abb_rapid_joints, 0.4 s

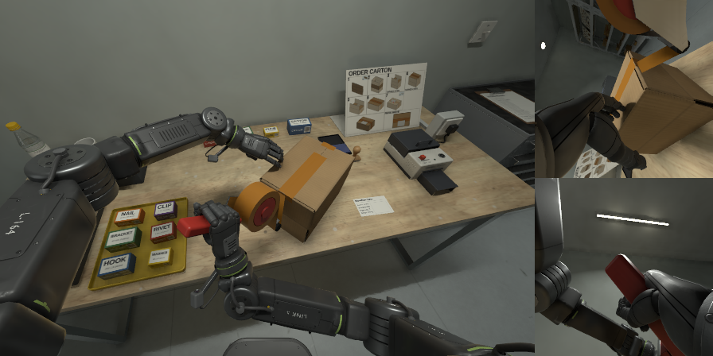R joints 19 10 -78 107 -116 -59 137, 362 138 1196, 72 66 20, 10 -38 92, 0, tips 18 45 92, 18 32 69, 4 26 68, -6 18 64, -14 22 72. L joints 80 25 -93 65 136 -49 -108, 604 3 1079, 38 -36 -85, 45 88 -17, 74, tips 13 3 104, 20 -84 105, 3 -82 105, -11 -82 103, -23 -82 89. Torso joints 868. Base. Head 0 49. Camera 131 1 1536, 66 0 -75, 0 -100 0
T_ROB_R: MoveAbsJ [19.4,10.2,-77.6,107.4,-115.7,-58.7,136.8], vmax, fine, tool0;
T_ROB_R: g_MoveTo 0.0;
T_ROB_R: Set_thumb [17.7,44.6,92.0];
T_ROB_R: Set_index [17.7,31.6,69.0];
T_ROB_R: Set_middle [3.9,26.4,68.3];
T_ROB_R: Set_ring [-5.8,18.1,64.0];
T_ROB_R: Set_little [-13.9,21.8,71.8];
T_ROB_L: MoveAbsJ [79.8,24.8,-92.7,65.3,135.8,-49.2,-108.0], vmax, fine, tool0;
T_ROB_L: g_MoveTo 73.9;
T_ROB_L: Set_thumb [12.5,3.4,104.4];
T_ROB_L: Set_index [20.0,-84.4,104.8];
T_ROB_L: Set_middle [3.0,-81.8,105.4];
T_ROB_L: Set_ring [-10.8,-81.8,102.5];
T_ROB_L: Set_little [-23.0,-82.4,88.7];
Set_torso [868.3];
Set_base [0.0,0.0,0.0];
Set_head [0.0,48.6];

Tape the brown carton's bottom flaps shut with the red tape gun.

T_ROB_R: MoveAbsJ [18.8,9.3,-78.5,106.5,-116.3,-59.5,137.1], vmax, fine, tool0;
T_ROB_R: Set_thumb [18.3,57.2,84.2];
T_ROB_R: Set_index [17.8,28.5,64.0];
T_ROB_R: Set_middle [4.5,24.2,64.6];
T_ROB_R: Set_ring [-6.7,18.1,58.2];
T_ROB_R: Set_little [-9.3,21.7,70.2];
T_ROB_L: MoveAbsJ [79.9,24.3,-93.8,65.2,134.6,-48.6,-107.8], vmax, fine, tool0;
T_ROB_L: g_MoveTo 58.7;
T_ROB_L: Set_thumb [12.6,3.3,104.4];
T_ROB_L: Set_index [22.8,-73.9,106.9];
T_ROB_L: Set_middle [3.0,-81.2,105.4];
T_ROB_L: Set_ring [-10.7,-82.0,102.5];
T_ROB_L: Set_little [-22.9,-82.5,88.8];
Set_base [0.0,0.3,0.0];
Set_head [-0.1,48.6];
